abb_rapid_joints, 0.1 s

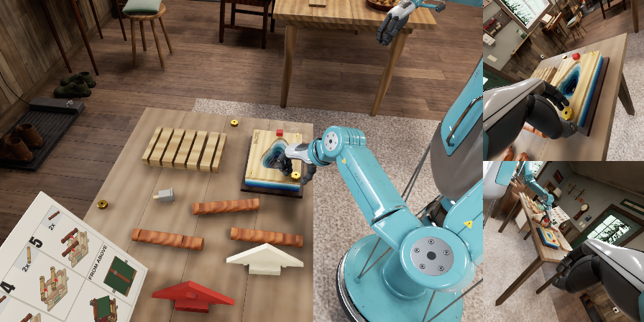R joints -33 64 39 103 123 -70 -73, 340 -413 204, 17 30 -94, 47 81 34, 12, tips 16 33 125, 21 60 126, 4 60 125. L joints 32 44 -49 113 28 -64 35, 457 184 71, 0 1 -100, -94 33 1, 37, tips 15 -21 124, 24 -73 125, 7 -73 125. Torso joints 360. Base. Camera 354 795 748, 27 -64 -72, -92 -40 1
T_ROB_R: MoveAbsJ [-33.4,63.5,38.6,103.2,122.9,-69.6,-73.2], vmax, fine, tool0;
T_ROB_R: g_MoveTo 11.8;
T_ROB_R: Set_thumb [15.5,33.4,124.7];
T_ROB_R: Set_index [21.1,60.4,125.9];
T_ROB_R: Set_middle [3.8,60.0,125.5];
T_ROB_L: MoveAbsJ [31.8,44.3,-49.3,113.3,28.1,-64.2,35.3], vmax, fine, tool0;
T_ROB_L: g_MoveTo 37.0;
T_ROB_L: Set_thumb [15.2,-20.8,124.2];
T_ROB_L: Set_index [23.5,-72.6,125.3];
T_ROB_L: Set_middle [6.5,-73.0,125.0];
Set_torso [359.7];
Set_base [0.0,0.0,0.0];

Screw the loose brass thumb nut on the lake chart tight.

T_ROB_R: g_MoveTo 11.2;
T_ROB_R: Set_thumb [15.7,33.9,124.2];
T_ROB_R: Set_index [21.1,60.8,125.8];
T_ROB_R: Set_middle [4.1,60.0,125.7];
T_ROB_L: MoveAbsJ [27.8,33.6,-46.2,114.7,7.8,-84.9,59.8], vmax, fine, tool0;
T_ROB_L: g_MoveTo 37.3;
T_ROB_L: Set_thumb [15.4,-20.9,124.2];
T_ROB_L: Set_index [23.5,-72.8,125.4];
T_ROB_L: Set_middle [6.5,-73.2,125.1];
